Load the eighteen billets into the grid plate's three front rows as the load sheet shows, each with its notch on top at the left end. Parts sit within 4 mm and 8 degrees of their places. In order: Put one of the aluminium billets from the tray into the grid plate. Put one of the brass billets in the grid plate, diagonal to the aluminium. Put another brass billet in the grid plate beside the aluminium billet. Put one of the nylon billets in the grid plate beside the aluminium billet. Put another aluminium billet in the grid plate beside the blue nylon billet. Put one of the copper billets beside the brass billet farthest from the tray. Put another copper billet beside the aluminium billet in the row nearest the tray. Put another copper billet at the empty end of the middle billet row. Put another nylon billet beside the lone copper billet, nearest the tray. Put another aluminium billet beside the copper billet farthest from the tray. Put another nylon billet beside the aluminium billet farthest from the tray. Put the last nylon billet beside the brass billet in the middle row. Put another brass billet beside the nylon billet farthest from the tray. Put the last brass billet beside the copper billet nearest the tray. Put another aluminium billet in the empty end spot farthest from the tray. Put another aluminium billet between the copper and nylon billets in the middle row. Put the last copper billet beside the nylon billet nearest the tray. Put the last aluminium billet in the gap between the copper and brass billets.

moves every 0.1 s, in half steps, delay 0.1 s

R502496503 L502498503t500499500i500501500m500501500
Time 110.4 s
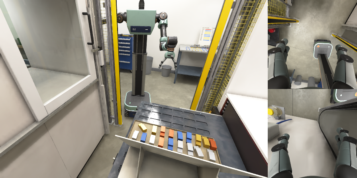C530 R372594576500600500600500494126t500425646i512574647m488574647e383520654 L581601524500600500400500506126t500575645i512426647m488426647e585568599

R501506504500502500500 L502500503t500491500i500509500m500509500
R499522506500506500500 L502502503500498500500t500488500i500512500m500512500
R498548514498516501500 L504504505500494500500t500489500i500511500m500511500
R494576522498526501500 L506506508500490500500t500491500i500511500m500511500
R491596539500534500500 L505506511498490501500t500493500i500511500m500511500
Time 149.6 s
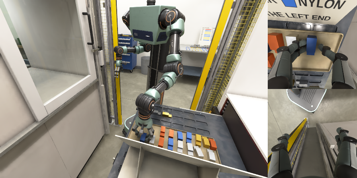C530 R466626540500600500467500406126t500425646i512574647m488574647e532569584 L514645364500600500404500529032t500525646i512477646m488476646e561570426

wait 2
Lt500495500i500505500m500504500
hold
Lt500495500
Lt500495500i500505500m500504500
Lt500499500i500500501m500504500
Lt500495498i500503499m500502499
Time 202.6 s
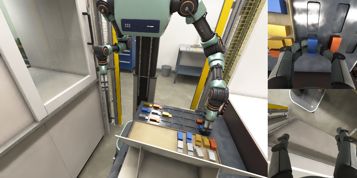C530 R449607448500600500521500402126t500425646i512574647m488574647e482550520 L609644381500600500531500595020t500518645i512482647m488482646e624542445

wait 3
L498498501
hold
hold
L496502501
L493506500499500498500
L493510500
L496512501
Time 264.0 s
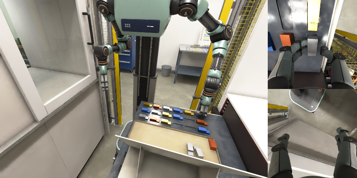C530 R449607448500600500521500402126t500425646i512574647m488574647e482550520 L620644415500600500530500595020t500518645i512482646m488482646e637522460

hold
L496502501
L494506499
L494508499
L496510498
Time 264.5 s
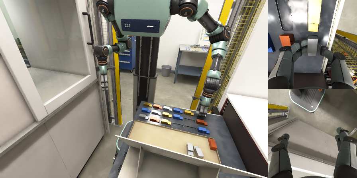C530 R449607448500600500521500402126t500425646i512574647m488574647e482550520 L619646415500600500530500595020t500518645i512482646m488482646e635524461

L497510500
L498508501
hold
L497500500
hold
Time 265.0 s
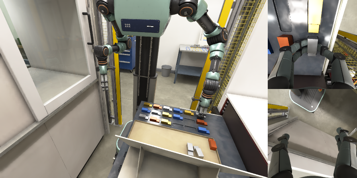C530 R449607448500600500521500402126t500425646i512574647m488574647e482550520 L619648415500600500530500595020t500519645i512482646m488482646e634527461

hold
Lt500486495i500512496m500512496
L499502498t500495499i500504499m500504499
L499500498t500501500i500499500m500499500
L499496498t500502500i500498500m500498500
L499482498t500503499i500496500m500496500
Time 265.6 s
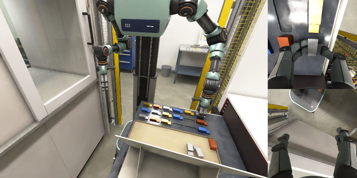C530 R449607448500600500521500402126t500425646i512574647m488574647e482550520 L619647415500600500530500595024t500521645i512480647m488480646e634527461

L500466500
L500456500
L496454498500498500500t500502500i500498500m500498500
L489464488500490500500
L483478473500480500500
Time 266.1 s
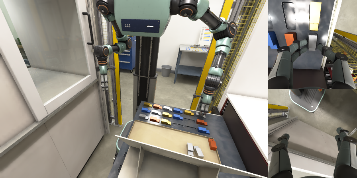C530 R449607448500600500521500402126t500425646i512574647m488574647e482550520 L618638413500600500527500596030t500524645i512477646m488477646e642515454

L471488444500460500500t500501501i500499500m500499500
L460496418500442500500
L452498401500430500500
L448498395500424500500
L444498390500422500500
